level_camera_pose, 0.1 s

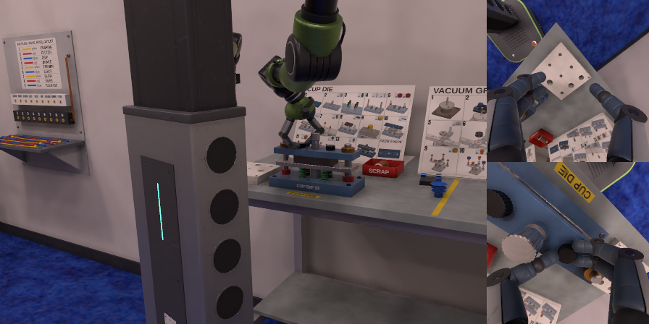R 160 271 1315, 1 100 0, -98 1 -18, 17, tips 0 -20 127, 12 14 130, -12 15 130. L -55 183 1450, 0 100 0, -15 0 99, 65, tips 0 42 145, 12 -40 146, -12 -41 146. Base. Camera 387, -1 23 97, 100 5 0
R540568579501600500402501482017t500500500i500500500m500500500 L486546613500600500485500599065t500500500i500500500m500500500 B500500500

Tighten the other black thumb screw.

R540568579501600500402501482019t500499500i500502500m500501500 L486546612500600500485500599066t500501500i500499500
